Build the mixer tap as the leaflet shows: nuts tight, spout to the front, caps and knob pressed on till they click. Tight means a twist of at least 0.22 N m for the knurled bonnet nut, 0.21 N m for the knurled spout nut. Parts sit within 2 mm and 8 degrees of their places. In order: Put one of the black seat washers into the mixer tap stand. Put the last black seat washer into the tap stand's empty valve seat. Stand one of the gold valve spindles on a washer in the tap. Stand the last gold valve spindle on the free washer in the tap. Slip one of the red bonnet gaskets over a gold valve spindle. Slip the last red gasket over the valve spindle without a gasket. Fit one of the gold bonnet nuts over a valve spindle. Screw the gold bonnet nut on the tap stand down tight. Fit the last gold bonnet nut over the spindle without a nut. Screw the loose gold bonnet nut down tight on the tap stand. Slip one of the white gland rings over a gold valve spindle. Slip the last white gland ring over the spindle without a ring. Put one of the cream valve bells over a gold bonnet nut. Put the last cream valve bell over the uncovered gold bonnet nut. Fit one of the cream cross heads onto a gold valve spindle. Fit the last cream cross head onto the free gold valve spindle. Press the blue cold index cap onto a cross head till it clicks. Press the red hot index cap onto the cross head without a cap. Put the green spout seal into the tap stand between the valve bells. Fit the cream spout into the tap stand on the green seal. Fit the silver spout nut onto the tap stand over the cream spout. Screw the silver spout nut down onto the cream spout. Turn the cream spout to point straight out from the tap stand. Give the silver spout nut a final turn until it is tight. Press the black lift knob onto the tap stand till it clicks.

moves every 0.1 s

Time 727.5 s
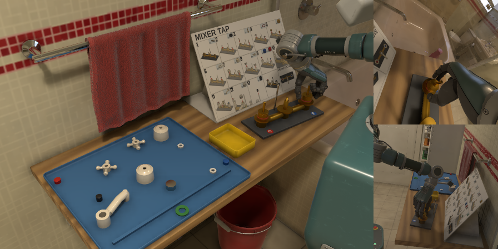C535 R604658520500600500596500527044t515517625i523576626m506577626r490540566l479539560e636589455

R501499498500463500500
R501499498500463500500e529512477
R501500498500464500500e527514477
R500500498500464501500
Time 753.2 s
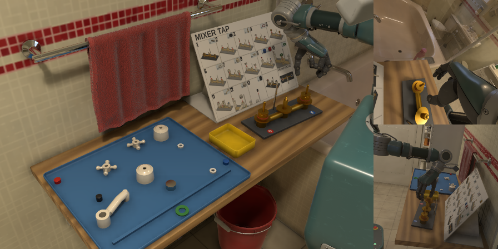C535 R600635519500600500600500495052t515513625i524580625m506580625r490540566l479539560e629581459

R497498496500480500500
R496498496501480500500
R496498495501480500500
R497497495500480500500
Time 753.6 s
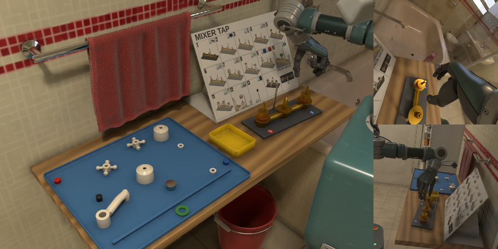C535 R598635518500600500597500524052t515513625i524580625m506580625r490540566l479539560e635585456

R497497495500480500500
R497498496500481500500
R497498496500481500500
R497498496500480500500
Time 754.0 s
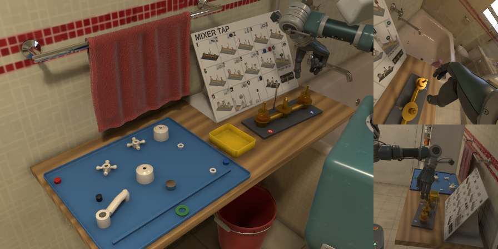C535 R597634516500600500587500549052t515513625i524580625m506580625r490540566l479539560e640590453

R497498496500480500500e514509490
R497498496500480500500e513508490
R497498496500480501500
R497498496500480501500
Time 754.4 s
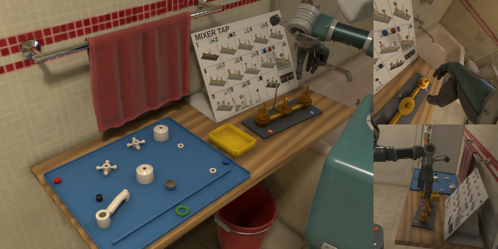C535 R596634515500600500570500572052t515513625i524580625m506580625r490540566l479539560e645594449

R497498496501480500500
R497498496501480500500
R497498496500480500500
R497498496500480500500
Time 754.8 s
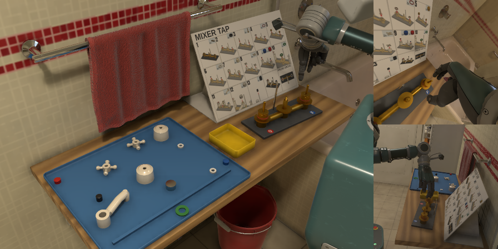C535 R594633514500600500547500588052t515513625i524580625m506580625r490540566l479539560e649598444

R497498496500480500500
R497498496500481501500
R497498497500482501500
R498499497500485500500e506510492
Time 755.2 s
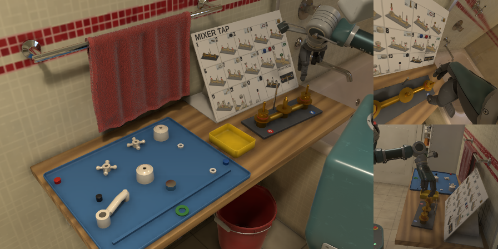C535 R593633513500600500522500598052t515513625i524580625m506580625r490540566l479539560e653601440

R498498497501488500500
R498499497500491500500
R499499498500494500500
hold
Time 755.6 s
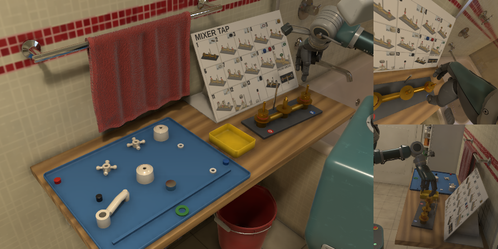C535 R593632513500600500510500599052t515513625i524580625m506580625r490540566l479539560e654603438

hold
R500499498
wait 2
Rt500497500i499504501m500495498
Rt500490501i497513502m499482489
Rt501481500i495519500m499469471
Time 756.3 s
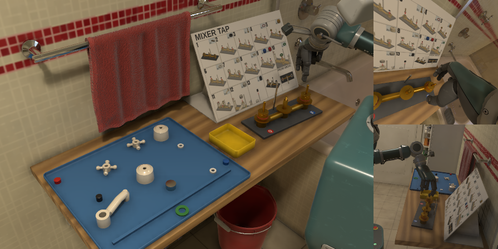C535 R593632513500600500510500599055t514510625i522585627m506573622r490540566l479539560e655603438

Rt500479498i494517498m500470458
Rt500485497i494513497m501484464
Rt500492498m501494479
Rm501499492
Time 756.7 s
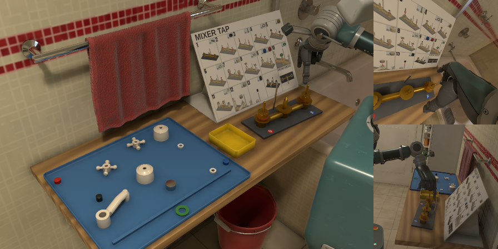C535 R593632513500600500511500599071t515489623i515605624m506545578r490540566l479539560e655603438

Ri500501500m500499496
hold
R499499498t500501500i500499500
R497499496
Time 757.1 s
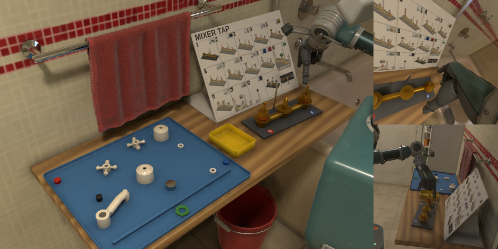C535 R593632513500600500511500599070t515488623i515603625m506544574r490540566l479539560e655603438

R493500492t500503501i500497501
R487500486t500503501
R481500480500501500500t500508501i500498500
R475500473i500497500e496497505
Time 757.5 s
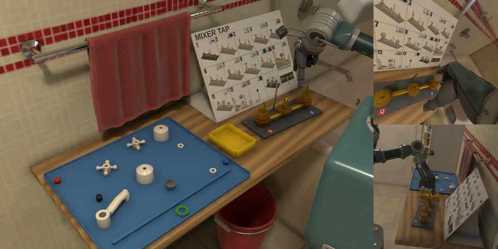C535 R587633507500600500511500599061t515494624i515598626m506544574r490540566l479539560e654602439

R471501468500501500500t500505500i500494500e493496508
R468501466t500505500i500495499e491494510
R468502464500501500500t500507499i500497498e489490513
R466500464t500509495
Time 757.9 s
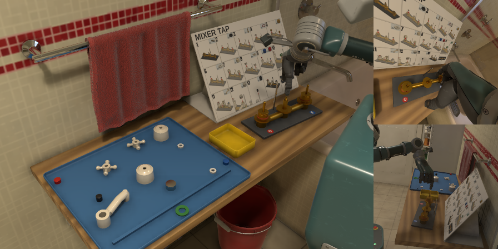C535 R574633493500600501513499599049t515502624i515590626m506544574r490540566l479539560e651599443

R465502463499501500500i500495491
R465502464t500505493i500493488
R467506464t500505491i500493488
R467508465t500505491i500497493
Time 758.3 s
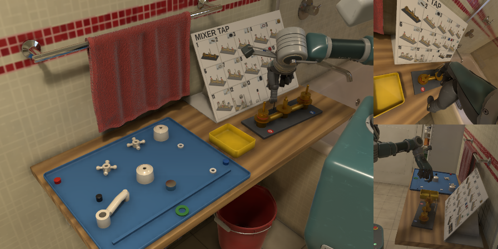C535 R560635479500600501513499599037t516511614i515581613m506544574r490540566l479539560e642591452

R466509466t500505491i500496493e465475522
R466510466t501506494i501496495e459473521
R466510467i501496497
R466511467500501500500t500503499i500501500
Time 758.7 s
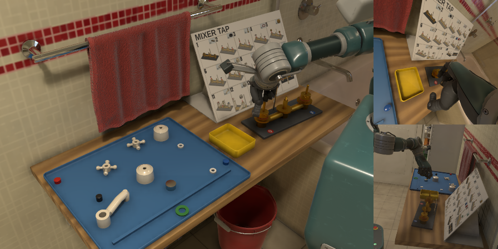C535 R546640466500600501514499599028t516517607i516577608m506544574r490540566l479539560e625580461

R465512467t500505499i501495499m500500499r500500499l500500499
R465513467t500503500i500496500m500500501r500499500l500499500
R467513468t500503499i500496499m501500500r500500499l500499500e444488507
R467511468t500498500m500500501r500500501l500500501
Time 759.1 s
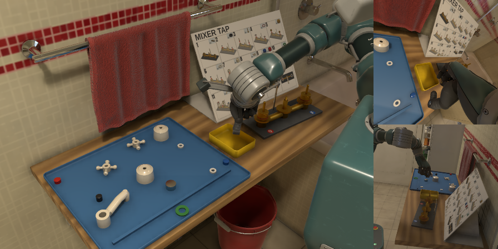C535 R532645453501600501514499599023t516521606i517573607m506544574r490540565l479538559e600574466

R468512468t501503500i501496500
R471517471
R477524476
R484531483t500501500
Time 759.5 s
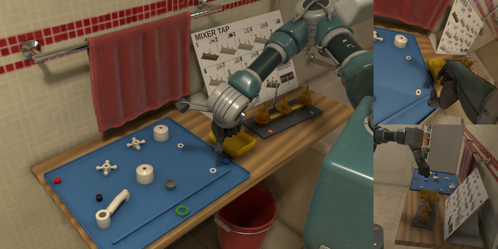C535 R521653443501600501514499599018t517523607i517569607m506544575r490540566l479539560e578574465

R490535488t500503499i500497499m500500498r500500498l500500499
R495533493t500501500i499500500m500500499r500500499
R498527495m501500500
R500518497m500500501r500500501
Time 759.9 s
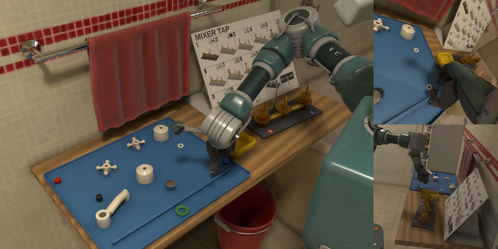C535 R519666440501600500514500599017t517524607i517569607m506544574r490540565l478539559e570581464

R500510497i500501500
R500504498l501500501
hold
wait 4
R500499500
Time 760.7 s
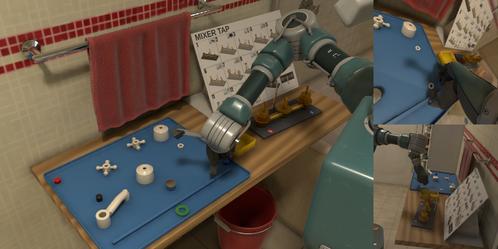C535 R519668440500600500514500599017t517524607i517570607m506544574r490540566l479539560e569583464

hold
R500500500
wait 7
R500500499
R500502499
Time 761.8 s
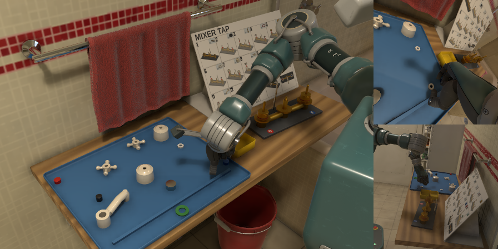C535 R519668440500600500514500599017t517524607i517570607m506544574r490540566l479539560e569583464

R501504499
R501506499
R501508499
R501509499
